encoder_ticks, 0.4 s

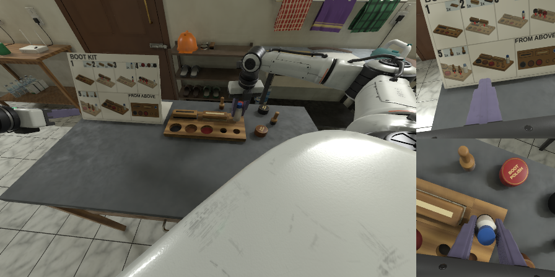R joints 75 81 -78 98 80 -81 52, 447 -501 855, 15 -10 -98, -56 -83 -1, 35. L joints 74 20 -61 50 88 -45 -30, 769 65 953, 59 -60 -54, -71 -70 0, 0. Torso joints 310. Base. Head -40 49. Camera 130 -50 1276, 51 -42 -75, -64 -77 0
2903,2973,1163,3168,2953,1124,2637,35,2889,2273,1359,2622,3050,1537,1712,0,310,0,0,2048,1593,2602

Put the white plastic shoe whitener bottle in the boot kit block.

2893,2972,1152,3165,2948,1145,2639,25,2884,2273,1359,2621,3050,1541,1708,0,314,0,0,2048,1594,2602
